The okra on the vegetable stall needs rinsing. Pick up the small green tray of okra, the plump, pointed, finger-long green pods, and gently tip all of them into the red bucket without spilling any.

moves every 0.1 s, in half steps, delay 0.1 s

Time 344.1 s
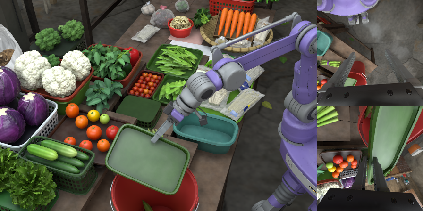C542 R490723457440578482481465408014e621661513 L616670418500600500540500409080e693660447

R500514544468500489500
R505512572473500492500
R508508596480500494500
R511508602486500494500
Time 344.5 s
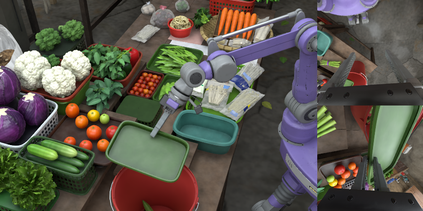C542 R490726467447577464478446419014e623660516 L616670418500600500540500409080e693660447

R509510601487500495500
R509512601489500497500
R511512602490500495500
R509516601490502495500
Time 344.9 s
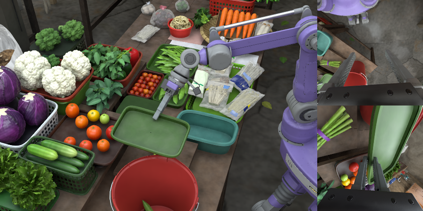C542 R492728490450574456476439424014e625660518 L616670418500600500540500409080e693660447

R505520599492502497500
R501524598492500497500
R498530598493500498500
R497534599494500497500
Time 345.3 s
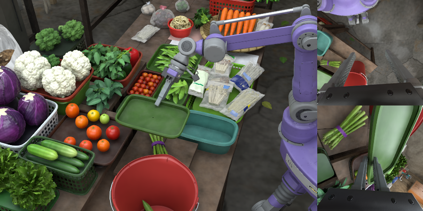C542 R494732512452573451475435429014e621660520 L616670418500600500540500409080e693660447

R495536597
R493540595
R491544590497502500500
R490546589
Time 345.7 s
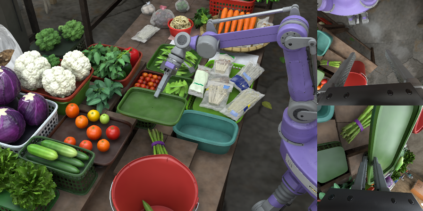C542 R492741534453572449474433430014e611663526 L616670418500600500540500409080e693660447

R490546589500500500500
R491548590
R490550592
R486550590
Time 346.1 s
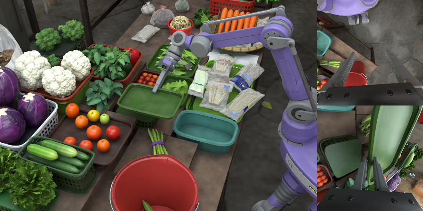C542 R490751554454572448474433431014e600669536 L616670418500600500540500409080e693660447

R484550586
R482556572
R477562554
R475564535500500500500
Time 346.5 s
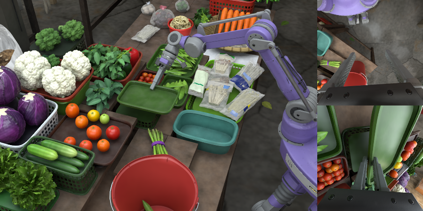C542 R486763572453572448474433431014e591679548 L616670418500600500540500409080e693660447

R475564520
R481554509
R487540504
R493528504
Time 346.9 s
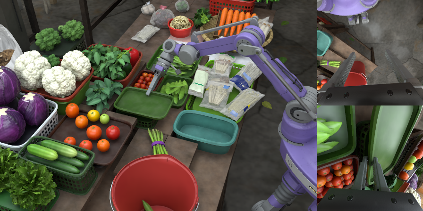C542 R481777578454572448474433430014e583689554 L616670418500600500540500409080e693660447

R497518503
R499510501
hold
hold
